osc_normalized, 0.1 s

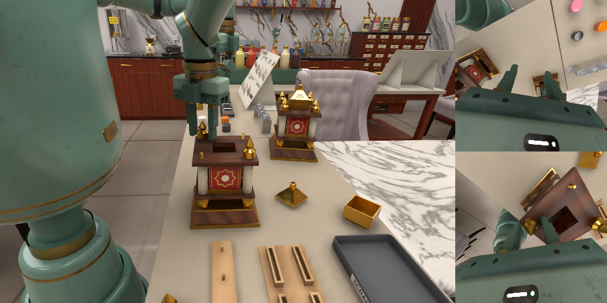R 308 90 174, 1 0 -100, 84 -54 1, 40. L 364 332 250, 0 0 -100, 57 82 0, 54. Base. Camera 325 -437 386, 7 89 -44, 100 -7 2

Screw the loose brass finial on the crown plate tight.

[0.001, 0.000, -0.002, -0.004, 0.006, 0.183, 0.26, 0.000, 0.000, 0.000, 0.000, 0.000, 0.000, 0.03, 0.000, 0.000, 0.000]
